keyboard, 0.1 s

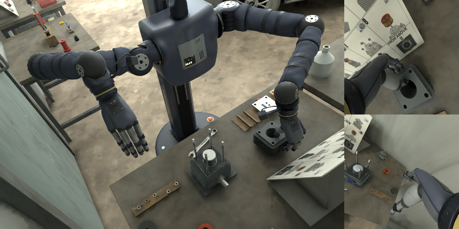R -199 560 442, 0 100 0, 52 0 -85, 96, tips 15 -12 123, 21 106 124, 4 106 125, -13 107 122, -28 104 102. L 271 836 559, -16 94 28, -46 -33 82, 24, tips 18 -28 124, 22 -68 126, 5 -68 126, -13 -65 122, -27 -63 109. Base. Camera 894, -12 74 66, 99 16 0

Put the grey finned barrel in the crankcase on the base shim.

L> d1 r2 i1 x15
